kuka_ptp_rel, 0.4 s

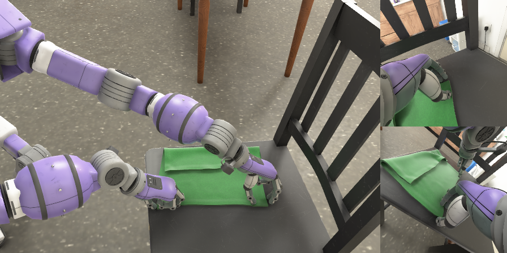R joints 127 -5 -97 63 -115 45 -149, 658 205 470, 2 2 -100, 68 73 3, 32, tips 15 24 124, 23 70 125, 7 72 125, -10 40 66. L joints 115 24 -45 26 32 -44 53, 859 377 472, 26 -18 -95, -72 -69 -7, 31, tips 15 -24 124, 24 -71 125, 6 -70 125, -10 -40 66. Torso joints 5. Camera 980 -135 1221, -41 58 -70, 80 60 2

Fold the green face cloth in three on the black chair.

R: PTP_REL {A1 -0.01, A2 -0.75, A3 0.20, A4 -1.38, A5 0.61, A6 -0.10, A7 -0.92}
R: GRIP(3.9)
R: SET_thumb({thumb_x 1.2, thumb_y 15.0, thumb_z -3.6})
R: SET_index({index_x -1.0, index_y -9.3, index_z -1.3})
R: SET_middle({middle_x -0.2, middle_y -9.0, middle_z -1.9})
R: SET_ring({ring_x 0.0, ring_y 0.0, ring_z -4.2})
L: PTP_REL {A1 -1.67, A2 1.71, A3 -0.20, A4 4.98, A5 -0.89, A6 -2.11, A7 2.42}
L: GRIP(22.3)
L: SET_thumb({thumb_x 0.2, thumb_y -4.3, thumb_z 0.0})
L: SET_index({index_x 0.0, index_y 6.9, index_z 0.1})
L: SET_middle({middle_x 0.0, middle_y 5.4, middle_z 0.1})
